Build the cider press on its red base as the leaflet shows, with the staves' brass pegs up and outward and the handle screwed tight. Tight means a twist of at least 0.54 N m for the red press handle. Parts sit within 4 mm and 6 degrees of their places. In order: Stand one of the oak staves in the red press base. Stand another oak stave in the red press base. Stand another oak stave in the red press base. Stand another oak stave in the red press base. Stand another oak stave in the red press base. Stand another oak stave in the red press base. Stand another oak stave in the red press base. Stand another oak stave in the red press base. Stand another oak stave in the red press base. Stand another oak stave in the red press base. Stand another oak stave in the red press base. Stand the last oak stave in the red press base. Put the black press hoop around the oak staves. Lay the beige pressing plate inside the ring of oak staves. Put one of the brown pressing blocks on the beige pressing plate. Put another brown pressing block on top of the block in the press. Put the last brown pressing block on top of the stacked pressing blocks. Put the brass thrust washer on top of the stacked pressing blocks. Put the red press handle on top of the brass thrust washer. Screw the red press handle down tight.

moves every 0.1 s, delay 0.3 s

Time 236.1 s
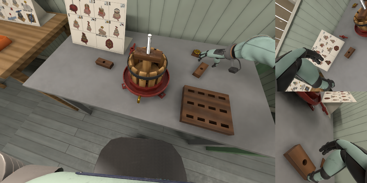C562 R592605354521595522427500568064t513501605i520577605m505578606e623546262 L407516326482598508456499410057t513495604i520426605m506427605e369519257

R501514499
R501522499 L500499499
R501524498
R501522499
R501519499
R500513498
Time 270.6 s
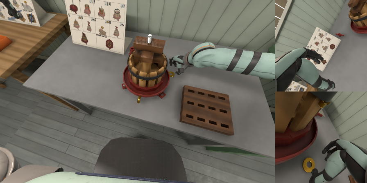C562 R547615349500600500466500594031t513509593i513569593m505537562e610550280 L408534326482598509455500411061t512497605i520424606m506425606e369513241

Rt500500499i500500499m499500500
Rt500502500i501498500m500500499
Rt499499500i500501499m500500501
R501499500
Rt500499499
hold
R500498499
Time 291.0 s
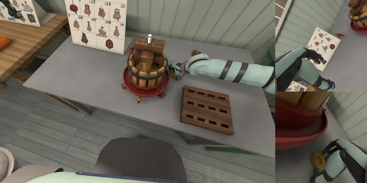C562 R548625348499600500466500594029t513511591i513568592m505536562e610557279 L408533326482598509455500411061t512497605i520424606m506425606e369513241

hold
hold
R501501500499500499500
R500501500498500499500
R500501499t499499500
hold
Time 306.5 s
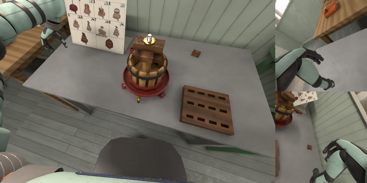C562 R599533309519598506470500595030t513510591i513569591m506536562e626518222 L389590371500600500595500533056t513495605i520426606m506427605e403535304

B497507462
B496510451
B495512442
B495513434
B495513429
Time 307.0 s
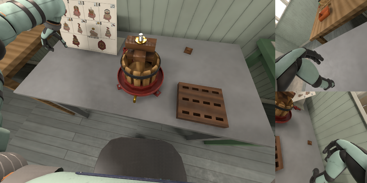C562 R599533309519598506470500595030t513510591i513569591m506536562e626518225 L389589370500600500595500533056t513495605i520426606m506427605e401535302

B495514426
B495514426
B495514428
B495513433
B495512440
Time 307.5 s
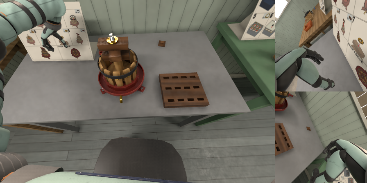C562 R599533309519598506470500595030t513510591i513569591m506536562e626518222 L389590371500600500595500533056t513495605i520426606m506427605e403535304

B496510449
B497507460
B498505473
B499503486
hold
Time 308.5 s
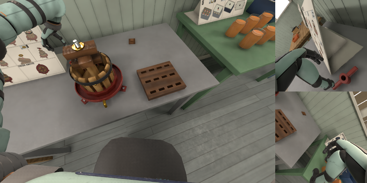C562 R599533309519598506470500595030t513510591i513569591m506536562e626518222 L389590371500600500595500533056t513495605i520426606m506427605e403535304

L500526499
L500530499
L500531498
L500530498
L501528498
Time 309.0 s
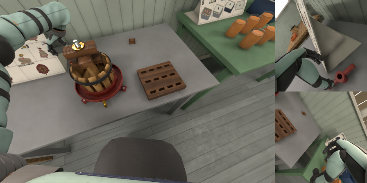C562 R599533309519598506470500595030t513510591i513569591m506536562e626518222 L389601371500600500595500533056t513495605i520426606m506427605e404542305

L500525498
L500522499
L500518499501501500500m500498501
L500510498
L499502498m500499500
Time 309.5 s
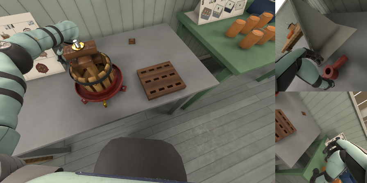C562 R599533309519598506470500595030t513510591i513569591m506536562e626518222 L390617371500600500594500533056t513495605i520426606m505427605e407551306

hold
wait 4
L501498498
hold
hold
hold
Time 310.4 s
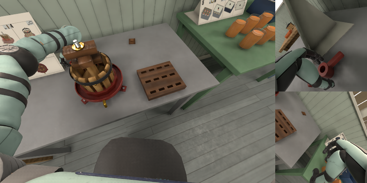C562 R599533309519598506470500595030t513510591i513569591m506536562e626518222 L390619371500600501595500532056t513495605i520426606m505426605e408552306

Rt500500501i500501502
Rt501497506i499505508
Rt502490511i499512512
Rt500484511i500515510
Rt500484507i501511505
hold
Rt500496500i501503500
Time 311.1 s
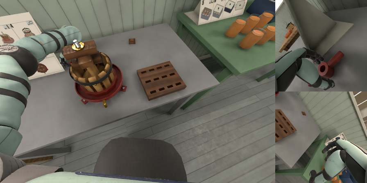C562 R599533309519598506470500595050t514497603i512585604m506536562e626518222 L390619371500600501595500532057t513495605i520426606m505426605e408552306

Rt499498500
hold
hold
R488501500500498500500
R475503501499497501500
R461506502498495501500 L499499499
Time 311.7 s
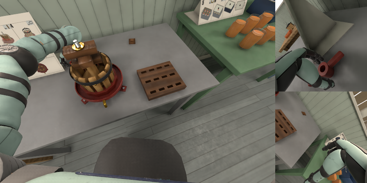C562 R599533309519598506470500595061t513490603i513589604m506536562e626518222 L390619371500600501595500532057t513495605i520426606m505426605e408552306

R450508503498493501500
R443509504499491502500
R440509504499490503500
R439510503500490503500
R439510503501490504500e488496543
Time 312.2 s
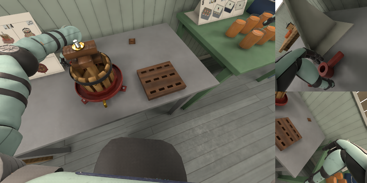C562 R577537311517598505460502592061t513489603i513589604m506536562e625516235 L390619371500600501595500532057t513495605i520426606m505426605e408553306

R440509503501490505500e485495542
R441509503502489505500
R440510503504489507500
R440511504505489508500
R440511504506489509500 Lm500501500
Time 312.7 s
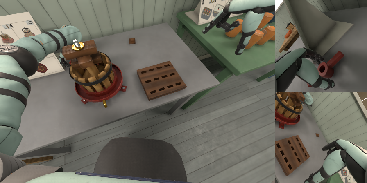C562 R541544314508599510441497581061t513489603i513589604m506536562e618514258 L390619371500600501595500532057t513495605i520426606m505426605e408552306

R439511503507489510500
R439511503508488512500
R441511504509488514500
R442511504510488515500
R441512504510488516500 Lm500499500
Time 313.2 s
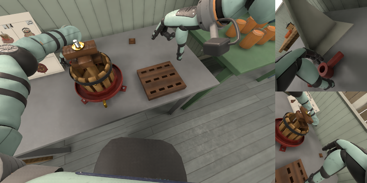C562 R507551317488597521428477565061t513489603i513589604m506536562e604519281 L390619371500600501595500532056t513495605i520426606m505427605e408552306

R441512504510489518500
R443511504510489519500t500507502i500498501
R447511503509489519500t500509501i500496501
R453512503508490518500i500496501
R467515502507493514500t500505500i499495501
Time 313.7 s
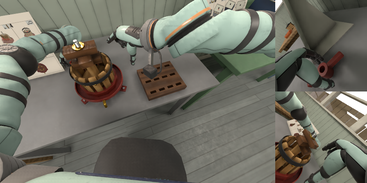C562 R474557320454584530428446543057t513492604i513588604m506536562e586541297 L390619371500600501595500532056t513495605i520426606m505426605e408552306

R481517501505495510500t500504500i499494500
R492517500503498506500t500505500i500494500
R499515499501499503500t500505500i500495500
R501508499t500505500i500495500
Rt500505500i500494500
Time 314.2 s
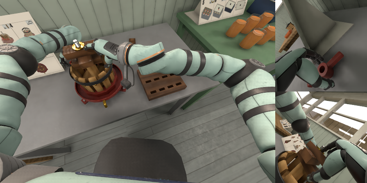C562 R460565321437571531436430531045t513501604i512580605m506536562e575565298 L390619370500600501595500532056t513495605i520426606m505426605e408552306

Rt500504500i500495500
Rt500504500i500495500
Rt500503500i500495500
Rt500503500i500495500
R502498499t500503500i500495500
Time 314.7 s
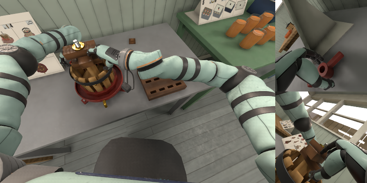C562 R460567321436571530436429531034t513507604i513572605m506536562e575567297 L390619371500600501595500532056t513495605i520426606m505426605e408552306

R503498499t500504500i500495500
Rt500504500i500495500
Rt500504500i500495500
Rt500504500i500495500
Rt500504500i500495500
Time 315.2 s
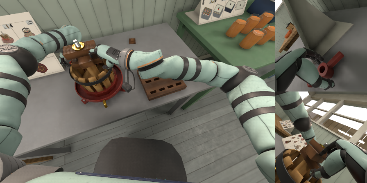C562 R460567321436571530436429531026t513512604i513564605m506536562e575567297 L390619371500600501595500532056t513495605i520426606m505426605e408552306

Rt500504500i500495500
Rt500504500i500495500
Rt500504500i500495500 Lm500500499
Rt500504500i500495500
Rt500504500i500495500
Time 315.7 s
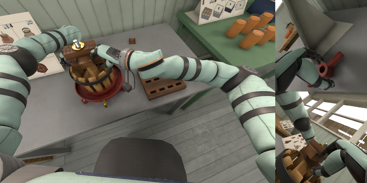C562 R460567321436571530436429531016t513518604i513556605m506536562e575567297 L390619371500600501595500532056t513495605i520426606m505426605e408552306

Rt500505500i501495500 Lm500499500
Rt500505500i501495500
Rt500505500i501495500
Rt500505500i500495500 Lm500498501
Rt500505500i500495500
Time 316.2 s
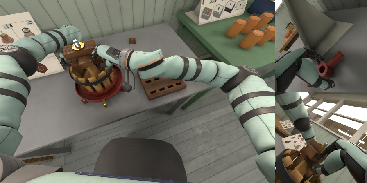C562 R460567321436571530436429531007t513524605i513550606m506536562e575567297 L390619371500600501595500532056t513495605i520426606m505427605e408552306

Rt500505500i501495500
R500499499t500505500i501496499
R497499499501501500500t500505500
R495498499t500505500
R495498498t500503499i499500500 Lm500500499
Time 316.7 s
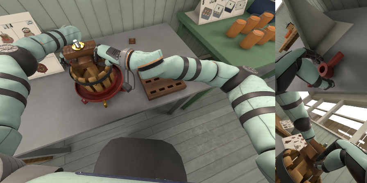C562 R460567321436571530436429531000t513531605i514542605m506536562e575567297 L390619371500600501595500532057t513495605i520426606m505425606e408552306

R496498497t500504499i500499500 Lm500501499
R498498497t500506498i500497499
R499498498t501516494i502486494m500500497
R499498498i503486494
R499498498
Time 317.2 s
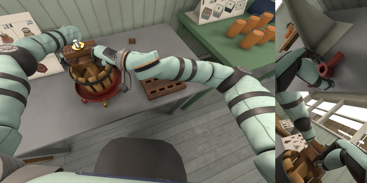C562 R458567321437571532436429531000t513533605i514542605m506536562e572568298 L390619371500600501595500532056t513495605i520426606m505427605e408552306

Rt502512496i501488495m500500497
Rt503512495
Rt503511496i502489496m500500497
Rt503506498i501495498m500500497
Rt502505499i500497499m500500499 Lm501499501
Rm500500501
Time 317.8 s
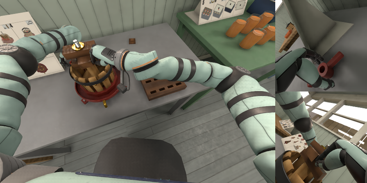C562 R457567321437571532436429531000t511533604i515540604m506536557e572568298 L390619371500600501595500532056t513495605i520426606m505427605e408552306

Rt502506498m500500503
Rt502510497i501493497
Rt503512496i502490496m500501500 Lm499501500
Rt503515494i503487494m500500498
R501498499i502487494
R503495500m500500497
R506491502t503513495
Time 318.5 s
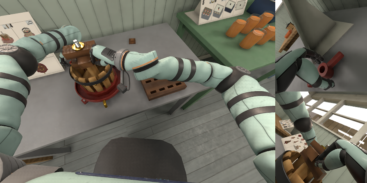C562 R457567321437571532436429531000t511534604i515541605m506537557e572568298 L390619371500600501595499532057t513495605i520426606m505426606e408552306

R508487504499499500500m500500498
R508483507m500501498e508478504
R504486508e505481503
R501491508e501489502
R499495506e499494502
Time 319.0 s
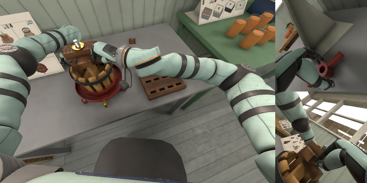C562 R459563323437571530436430531000t510535604i516540605m506537554e575562299 L390619371500600501595499532056t513495605i520426606m505426606e408552306

R499497504e499497501
R500498502e499498501
R500498500e499499501
hold
R501498499
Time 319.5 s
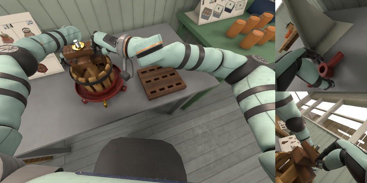C562 R459560327436571530436430531000t510535604i516540605m506538553e574559300 L390620371500600501595499532056t513495605i520426606m505426606e408553306

hold
hold
L502498497t500499500m500502500
L502499497500501500500t500496500i500503500m500505500
hold
Lt500496500m500505500
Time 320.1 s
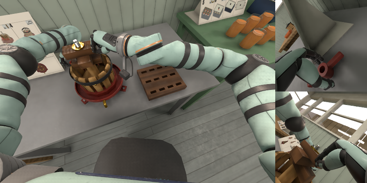C562 R459560327436571530436430531000t510535604i516540605m506538553e574558300 L390619370500600501595499532056t513495605i520426606m505427606e408552306

Lt500496500i500503500m500506500
Lt500496500i500503500m500506500
Lt500496500i500503500m500506500
Lt500496500i500504500m500506500
Lt500496500i500505500m500506500
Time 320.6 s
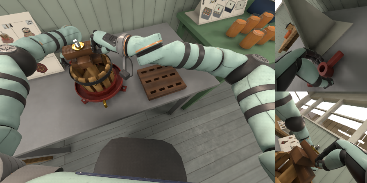C562 R459560327436571530436430531000t510535604i516540605m506538553e574558300 L390620370500600501595499531046t513490605i520430606m505434606e407552306

Lt500496500i500505500m500506500
Lt500496500i500506500m500506500
Lt500495500i500507500m500506500
Lt500500499i500507499m500501499
Li500507500
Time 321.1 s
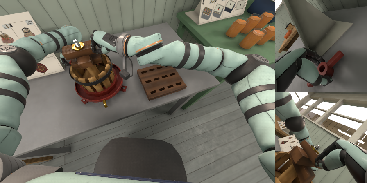C562 R459560327436571530436430531000t510535604i516540605m506538553e574558300 L390620370500600501595499531033t513485605i520436606m505443606e407552306

Li500506500
Lt500493500i500502500m500505499
Lt501485498i499504498m500508498
Lt501481496i499506497m500509497
hold
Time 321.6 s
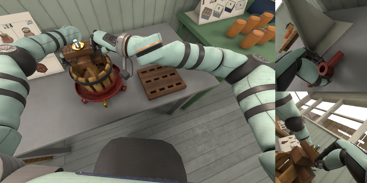C562 R459560327437571530436430531000t510535604i516540605m506538553e574558300 L390620370500600500595499531029t513485604i520444606m505445605e407552306

Li499508498m500509497
hold
L501498498500500501500
R502498497 L501497498
R504497495501501500500 L501495498
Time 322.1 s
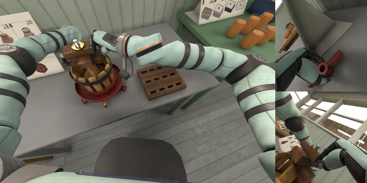C562 R459560327437571530436430531000t510535604i516540605m506538553e574558300 L390620370500600500595500531025t513482604i520444605m506446606e407552306

R509494491 L501491498
R515490488 L501486498t502483496i498509498m499510496
R521489489499501498500 L502477498500504500500t502481495i498510497m499511495
R524491492498503495500 L503465497500510500500t502478494i498511497m499512495
R530491495497505491500 L504453495500517500500t501477494m499512495
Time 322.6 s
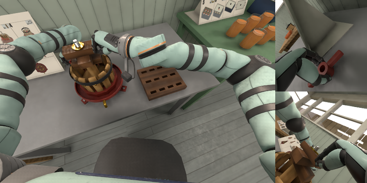C562 R463558324437571532436429531000t510535604i516540605m506538553e578558298 L390617370500600500595500531025t513482604i520443605m506446606e407551305

R539490495495507486500 L508443492500522500500
R548488494492510483500e532442484 L515439487499525500500i498512497
R555487493491511482500e533440476 L522439482499526500500
R558487493491511482500 L528443478500526500500i498513496m501507497
R558487494490512482500 L534448475500526500500
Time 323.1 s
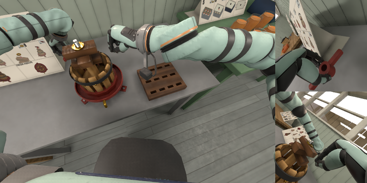C562 R482554321456584531428446544000t510535604i516540605m506538553e592539294 L394593367499600500600501498022t513481604i520443606m504450604e393534297

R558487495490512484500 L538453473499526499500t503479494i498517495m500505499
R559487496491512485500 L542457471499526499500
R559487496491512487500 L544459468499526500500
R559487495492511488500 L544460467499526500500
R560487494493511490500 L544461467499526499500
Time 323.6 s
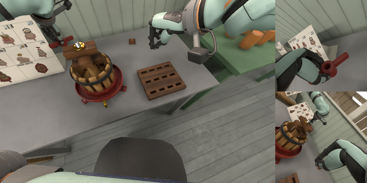C562 R518548318492597521430480569000t510535604i516540605m506538553e608517276 L414565353499600501584501446017t511478604i519444606m505453604e384521285

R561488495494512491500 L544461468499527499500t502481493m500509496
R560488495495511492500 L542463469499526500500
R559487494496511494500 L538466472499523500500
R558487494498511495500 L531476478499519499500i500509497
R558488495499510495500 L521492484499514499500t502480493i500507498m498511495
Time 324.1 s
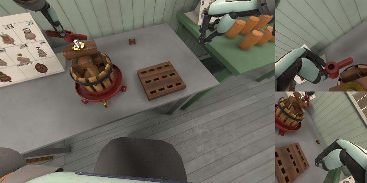C562 R548543315509599510443497582000t510535604i516540605m506538553e620514255 L435547337499600502553502415010t512474604i519450605m506454604e383513280

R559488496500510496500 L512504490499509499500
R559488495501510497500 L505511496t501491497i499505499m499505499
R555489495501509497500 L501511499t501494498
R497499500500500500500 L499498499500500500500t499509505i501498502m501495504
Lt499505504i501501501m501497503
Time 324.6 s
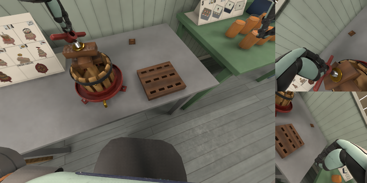C562 R583537312517598507460501592000t510535604i516540605m506538553e625517234 L445545330500600501532501405000t514461600i519455604m504461602e383512280

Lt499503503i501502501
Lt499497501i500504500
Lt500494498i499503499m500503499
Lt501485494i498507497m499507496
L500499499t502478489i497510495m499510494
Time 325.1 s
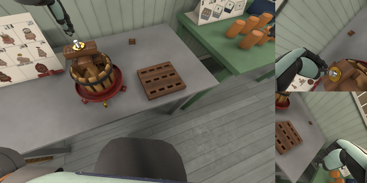C562 R579537313516598506459501591000t510535604i516540605m506538553e626517234 L445544330500600501532501405000t513466605i520456606m505458605e383512280

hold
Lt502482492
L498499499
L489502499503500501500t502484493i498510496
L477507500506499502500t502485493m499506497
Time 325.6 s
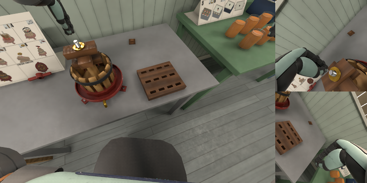C562 R579537313516598507459501591000t510535604i516540605m506538553e625517234 L445544330500600501532501405000t513460603i519457605m505461603e383512280

L463514501509499503500
L453518502512499505500i497509496
L446520501513498505500t502488494
L442522501513498505500m501503498
L442522501512499505500
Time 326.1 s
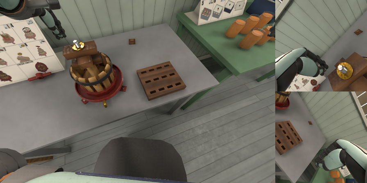C562 R579537313516598507459501591000t510535604i516540605m506538553e625517234 L429550332495599514533515407000t513457602i521458605m503464602e373518268

L442521502510499505500
L441522503509498505500
L440523503508498504500
L440523503506498503500t502490495e500500477
L441523504504498502500
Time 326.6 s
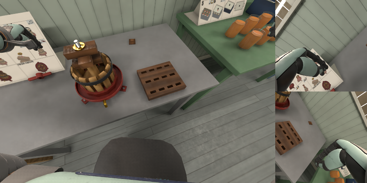C562 R579537313516598507459501591000t510535604i516540605m506538553e625517234 L397563335485593534533537413000t512457602i520458605m503464602e367518240

L441522504502498501500
L441522503501498500500
L442525504500498500500t502498498i499502498m502497500
L445529504498497499500t501512502i501492501m501488503
L452538504497497499500t500522503i500487501m501480503
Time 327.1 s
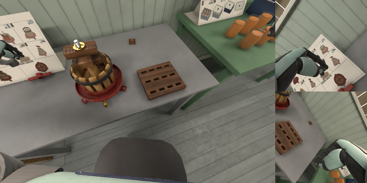C562 R579537313516598507459501591000t510535604i516540605m506538553e626517234 L362578338481590539535543416000t512457602i520458605m503464602e367518233

L460546504496497498500i500490500m501481503
L474547503496498498500t499516502i499491500m501486502
L487544502496498499500m501494500
L496534501
L500522501499499500500
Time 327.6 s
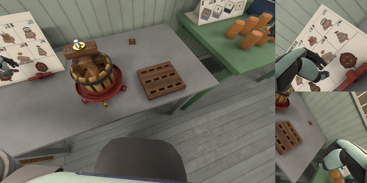C562 R579537313516598507459501591000t510535604i516540605m506538553e626517234 L341601339483594531538535415022t513478605i520444605m505443606e366523245

L501510500i500499500
hold
hold
hold
hold
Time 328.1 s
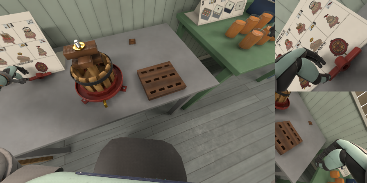C562 R579537313516598507459501591000t510535604i516540605m506538553e626517234 L340610339483594529539534414026t513480605i520441606m506441605e366528252

hold
L500498500
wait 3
L503505501501499501500i500501500
L504511502501498503500
L502512502501498503500
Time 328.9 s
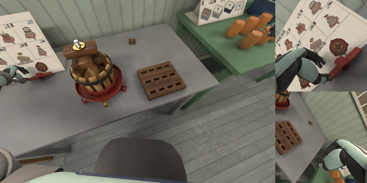C562 R579537313516598507459501591000t510535604i516540605m506538553e626517234 L340610340483594529539534414026t513480605i520441606m506441605e366528252

L500511501t500499500
L499510502
L498509502
L499504501
hold
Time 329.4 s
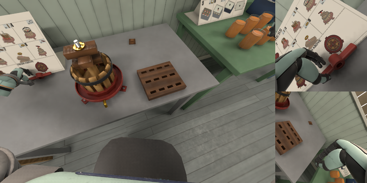C562 R579537313516598507459501591000t510535604i516540605m506538553e626517234 L340618341479593530540536416025t513479605i520442606m506441605e366532257

hold
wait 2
L499499498t500499500i500501500m500502500
Lt500494499i500503500
Lt500497500
L500498499t500495500i500506500m500505500
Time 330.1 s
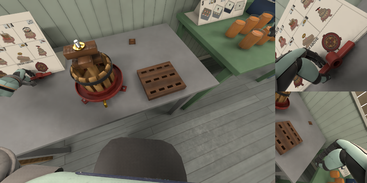C562 R579537313516598507459501591000t510535604i516540605m506538553e626517234 L340619342479593530540536416025t513479605i520442606m506442605e366533258

Li500506500
Lt500496500i500506500m500505500
Lt499500500i500501499
Lt500491498i499506498m500503499
Lt501483494i498509497m499506497
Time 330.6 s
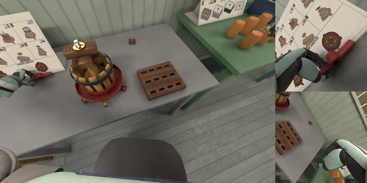C562 R579537313516598507459501591000t510535604i516540605m506538553e626517234 L340619341479593530540536416016t513475605i520447606m506446605e366533258

Lt502478491i498512496m499508496
Lt502479492
Li498513496m500509496
hold
hold
